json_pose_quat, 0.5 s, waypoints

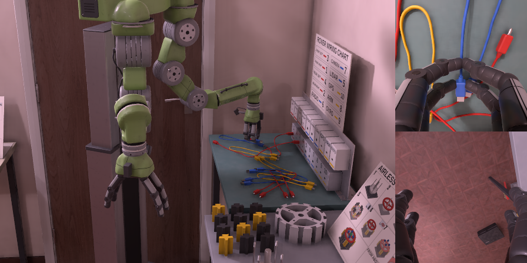R 296 -617 265, 0 0 -100, 100 7 0, 126, tips 18 -74 147, 18 74 147, -18 74 147, -18 -74 147. L 320 477 38, 1 0 -100, 7 100 0, 0, tips 19 6 143, 18 -4 142, -18 -13 145, -18 13 145. Base. Camera 847 -1629 918, -33 87 -37, 93 36 1
{"right": {"position": [0.296, -0.617, 0.265], "rotation": [0.001, -0.682, -0.732, 0.000], "gripper": 0.126, "thumb": [0.018, -0.074, 0.147], "index": [0.018, 0.074, 0.147], "middle": [-0.018, 0.074, 0.147], "ring": [-0.018, -0.074, 0.147]}, "left": {"position": [0.320, 0.477, 0.038], "rotation": [0.004, 0.034, 0.999, 0.001], "gripper": 0.000, "thumb": [0.019, 0.006, 0.143], "index": [0.018, -0.004, 0.142], "middle": [-0.018, -0.013, 0.145], "ring": [-0.018, 0.013, 0.145]}, "base": [0.000, 0.000, 0.000]}

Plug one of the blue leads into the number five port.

{"right": {"position": [0.297, -0.617, 0.265], "rotation": [0.001, -0.682, -0.732, 0.002]}, "left": {"position": [0.320, 0.477, 0.042], "rotation": [0.003, 0.034, 0.999, 0.000], "thumb": [0.019, 0.005, 0.143], "index": [0.018, -0.002, 0.141], "middle": [-0.018, -0.001, 0.141], "ring": [-0.018, 0.001, 0.141]}}
